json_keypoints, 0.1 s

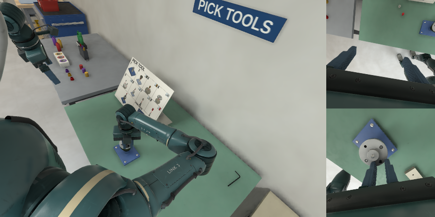R 392 -80 101, 0 0 -100, 50 -87 0, 20. L 404 254 379, 30 2 -95, -54 -82 -19, 110. Base. Camera 29 -320 747, 71 20 -68, 37 -92 11
{"right": {"points": [391.9, -80.0, 220.8, 381.7, -62.5, 100.8, 401.7, -97.3, 100.8]}, "left": {"points": [368.2, 251.7, 493.9, 368.9, 200.9, 367.2, 438.7, 307.9, 391.5]}, "base": [0.0, 0.0, 0.000]}

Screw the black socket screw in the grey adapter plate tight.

{"right": {"points": [395.2, -82.6, 220.8, 377.3, -71.6, 100.8, 412.7, -93.5, 100.8]}, "left": {"points": [368.1, 251.5, 493.9, 368.9, 200.8, 367.2, 438.7, 307.8, 391.6]}, "base": [0.0, 0.2, 0.000]}
